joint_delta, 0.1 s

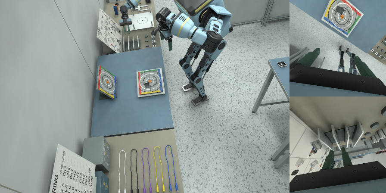R joints 79 69 -75 78 136 -56 92, 521 -388 856, 26 72 -64, -94 33 0, 24. L joints 142 54 -88 109 115 -108 59, 418 271 1172, -1 0 -100, 0 -100 0, 110. Torso joints 435. Base. Camera 853 1307 2158, -12 -58 -80, -91 39 -15

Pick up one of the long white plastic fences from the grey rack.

R466476504469510514461500 B500500500
